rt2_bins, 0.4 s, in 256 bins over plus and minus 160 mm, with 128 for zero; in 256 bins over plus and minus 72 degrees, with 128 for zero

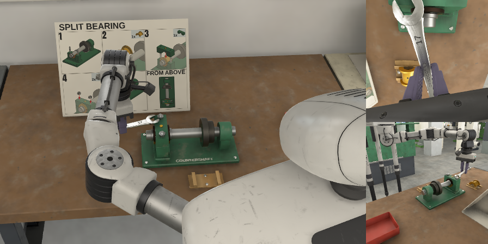R 860 110 993, 0 0 -100, -100 4 0, 17. Camera -80 343 1908, 67 -30 -68, -39 -92 3

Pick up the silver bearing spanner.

0 128 123 128 128 128 128 255
